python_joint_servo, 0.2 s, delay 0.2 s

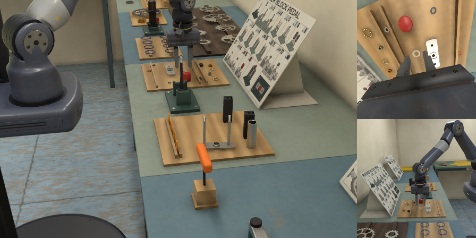R joints -28 53 74 0 53 117, 524 245 891, 0 0 -100, -100 -1 0, 35. Torso joints 540. Base. Camera 295 -1205 1456, 13 87 -47, 99 -15 -2
arm.servo_j([-0.485, 0.920, 1.288, 0.000, 0.932, 2.050])
arm.gripper.move(0.035)
torso.move(0.540)
base.move(0.000, 0.000, 0.000)

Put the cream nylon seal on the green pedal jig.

arm.servo_j([-0.484, 0.955, 1.286, 0.000, 0.900, 2.049])
arm.gripper.move(0.032)
